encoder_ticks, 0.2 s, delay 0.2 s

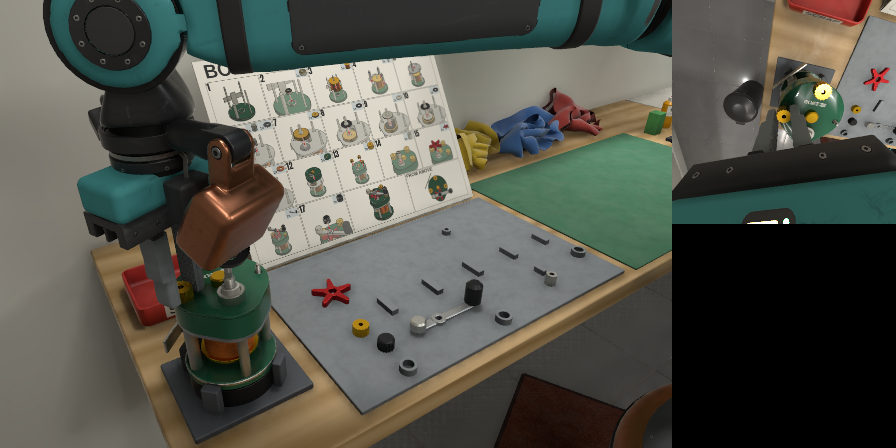R joints -24 25 68 0 87 -140, 827 349 136, 0 0 -100, -27 -96 0, 18. Camera 579 667 409, 26 -83 -49, -96 -29 -2
1770,2327,2818,2048,3043,456,18

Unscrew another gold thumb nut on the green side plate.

1770,2327,2817,2048,3043,421,0
